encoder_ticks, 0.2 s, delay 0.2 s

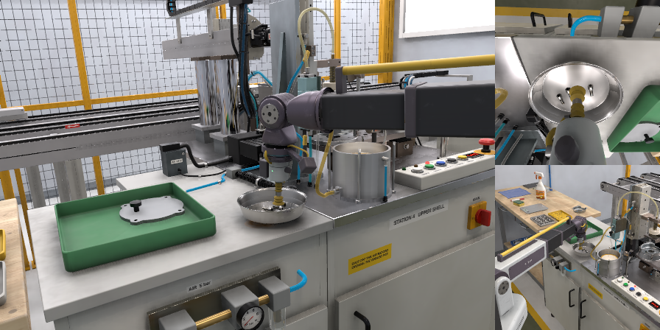R joints 21 88 120 127 0 -84 9, 741 -259 36, 5 -2 -100, 50 87 1, 40. Torso joints 630. Camera 577 538 338, 26 -93 -26, -96 -26 -6
2282,3044,120,127,2049,1089,2156,40,630

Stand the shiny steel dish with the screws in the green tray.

2282,3024,127,134,2049,1069,2156,0,630
